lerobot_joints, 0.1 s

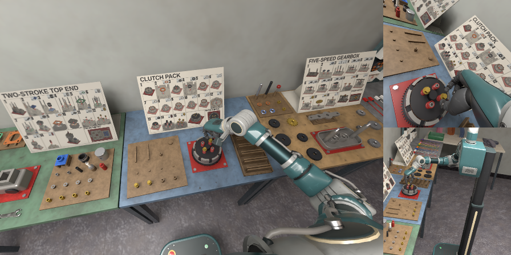R joints 16 45 -28 106 50 -60 -5, 503 -178 907, 0 0 -100, 82 58 0, 10, tips 15 29 125, 16 65 126, 6 43 72, -10 40 63, -21 38 58. Torso joints 815. Base. Head -11 53. Camera 125 -19 1528, 59 -11 -80, -19 -98 0
{"j1.pos": 15.5, "j2.pos": 45.0, "j3.pos": -27.7, "j4.pos": 105.9, "j5.pos": 49.9, "j6.pos": -59.5, "j7.pos": -4.9, "grip.pos": 11, "thumb_x.pos": 15.2, "thumb_y.pos": 29.1, "thumb_z.pos": 124.6, "index_x.pos": 15.6, "index_y.pos": 64.9, "index_z.pos": 125.7, "middle_x.pos": 6.4, "middle_y.pos": 43.4, "middle_z.pos": 72.3, "ring_x.pos": -9.6, "ring_y.pos": 40.3, "ring_z.pos": 62.8, "little_x.pos": -21.1, "little_y.pos": 38.4, "little_z.pos": 57.7, "t1.pos": 814.6, "forward.pos": 0.0, "left.pos": 0.0, "turn_left.pos": 0.0, "pan.pos": -11.0, "tilt.pos": 53.0}

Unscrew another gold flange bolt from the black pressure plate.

{"j1.pos": 9.9, "j2.pos": 35.4, "j3.pos": -22.8, "j4.pos": 111.9, "j5.pos": 21.5, "j6.pos": -70.4, "j7.pos": 25.4, "grip.pos": 11, "thumb_x.pos": 15.5, "thumb_y.pos": 29.1, "thumb_z.pos": 124.7, "index_x.pos": 15.4, "index_y.pos": 64.6, "index_z.pos": 125.0, "middle_x.pos": 6.4, "middle_y.pos": 43.5, "middle_z.pos": 74.0, "ring_x.pos": -9.6, "ring_y.pos": 40.4, "ring_z.pos": 64.0, "little_x.pos": -20.9, "little_y.pos": 38.4, "little_z.pos": 57.9, "t1.pos": 814.5, "forward.pos": 0.0, "left.pos": -0.1, "turn_left.pos": 0.0, "pan.pos": -11.1, "tilt.pos": 52.9}
